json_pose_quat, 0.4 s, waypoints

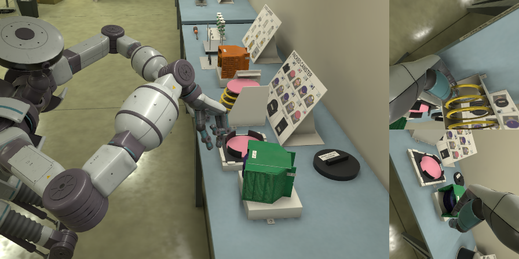R 763 -273 248, 8 -45 -89, 89 43 -13, 3, tips 21 41 153, 24 75 155, 9 54 93. L 841 270 54, 99 -2 -12, 12 19 97, 0, tips 21 -45 153, 24 -71 155, 9 -54 93. Base. Camera 625 -1220 933, 7 83 -55, 100 -8 0
{"right": {"position": [0.763, -0.273, 0.248], "rotation": [0.157, 0.506, 0.830, -0.174], "gripper": 0.003, "thumb": [0.021, 0.041, 0.153], "index": [0.024, 0.075, 0.155], "middle": [0.009, 0.054, 0.093]}, "left": {"position": [0.841, 0.270, 0.054], "rotation": [0.517, 0.481, 0.573, 0.418], "gripper": 0.000, "thumb": [0.021, -0.045, 0.153], "index": [0.024, -0.071, 0.155], "middle": [0.009, -0.054, 0.093]}, "base": [0.000, 0.000, 0.000]}

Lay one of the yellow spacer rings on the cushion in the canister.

{"right": {"position": [0.767, -0.266, 0.225], "rotation": [0.223, 0.388, 0.859, -0.247], "thumb": [0.021, 0.041, 0.154], "index": [0.023, 0.075, 0.155], "middle": [0.009, 0.054, 0.092]}, "left": {"thumb": [0.022, -0.053, 0.152], "index": [0.026, -0.062, 0.154], "middle": [0.009, -0.054, 0.092]}}
